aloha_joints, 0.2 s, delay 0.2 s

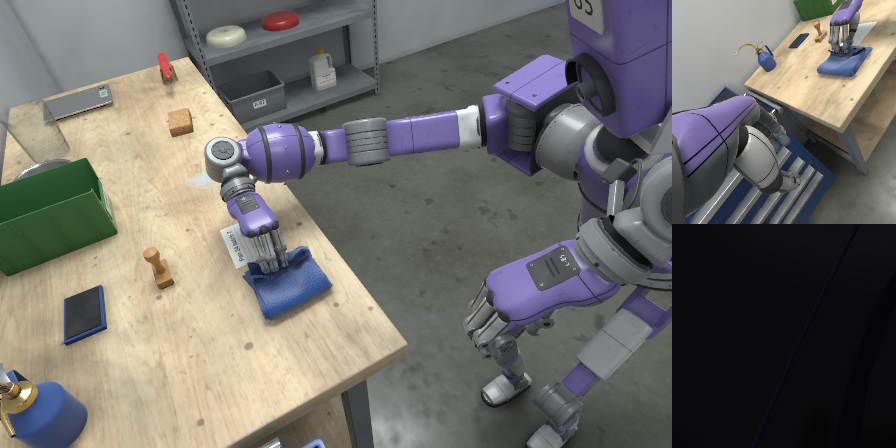R joints 113 37 -49 36 120 -102 -84, 615 -247 190, 0 42 -91, 0 91 42, 1, tips 15 38 123, 21 55 126, 2 53 125, -13 53 122. L joints 151 56 -78 122 95 -83 46, 450 127 326, 0 0 -100, -91 42 0, 38, tips 15 -20 124, 21 -73 125, 4 -73 125, -12 -74 122. Torso joints 300. Camera 715 290 767, -28 -67 -69, -88 47 -10
[2.636, 0.972, -1.369, 2.136, 1.659, -1.452, 0.796, 0.40, 0.015, -0.020, 0.124, 0.021, -0.073, 0.125, 0.004, -0.073, 0.125, -0.012, -0.074, 0.122, 1.968, 0.638, -0.854, 0.621, 2.087, -1.777, -1.465, 0.01, 0.015, 0.038, 0.123, 0.021, 0.055, 0.126, 0.002, 0.053, 0.125, -0.013, 0.053, 0.122, 0.300]

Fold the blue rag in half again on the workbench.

[2.636, 0.972, -1.369, 2.136, 1.659, -1.452, 0.796, 0.40, 0.015, -0.020, 0.124, 0.021, -0.073, 0.126, 0.004, -0.073, 0.125, -0.013, -0.073, 0.122, 1.970, 0.637, -0.854, 0.616, 2.086, -1.779, -1.466, 0.55, 0.015, 0.013, 0.124, 0.021, 0.080, 0.125, 0.005, 0.079, 0.125, -0.013, 0.080, 0.122, 0.300]
